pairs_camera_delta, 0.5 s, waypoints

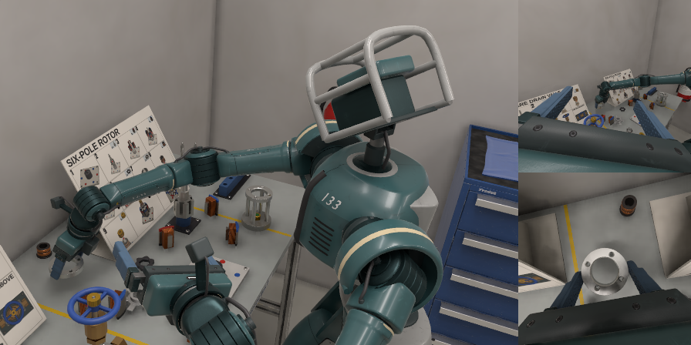R -456 215 1308, -44 71 55, 32 -45 83, 79. L -144 115 796, -49 -41 77, 82 8 56, 110. Base. Camera 948, 9 -87 -49

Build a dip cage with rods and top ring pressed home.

R: position x=+34 y=-78 z=-10 rotation rx=+0.3 ry=-1.2 rz=-0.4 grip=-10 | L: position x=+0 y=+0 z=+0 | base forward=+0 left=+0 turn_left=+0.0
